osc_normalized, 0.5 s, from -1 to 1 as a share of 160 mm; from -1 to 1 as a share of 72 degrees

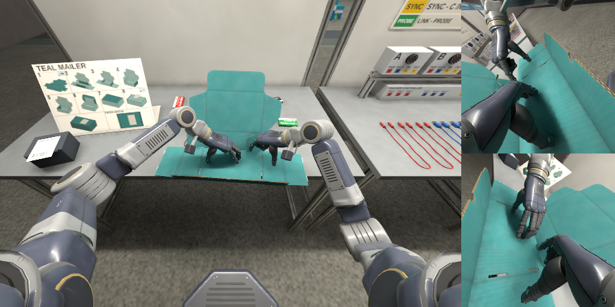R 543 -119 898, 9 11 -99, 61 78 14, 67, tips 15 -13 123, 16 96 126, 6 43 74, -10 40 66, -22 39 60. L 531 32 875, 1 -2 -100, -4 100 -2, 96, tips 15 9 123, 21 -104 125, 4 -107 125, -12 -107 121, -28 -104 102. Base. Head 0 49. Camera 110 1 1400, 66 0 -75, 0 -100 0

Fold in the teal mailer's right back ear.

[-0.061, -0.284, 0.014, -0.001, 0.001, 0.147, -0.41, 0.000, 0.000, 0.000, 0.000, -0.006, 0.001, 0.000, 0.000, 0.000, 0.000, 0.000, 0.000, 0.000, 0.000, 0.000, 0.000, 0.000, 0.000, 0.000, 0.000, 0.000, -0.99, 0.000, 0.000, 0.000, 0.000, 0.000, 0.000, 0.000, 0.000, 0.000, 0.000, 0.000, 0.000, 0.000, 0.000, 0.000, 0.000, 0.000, 0.000, 0.000, 0.000]
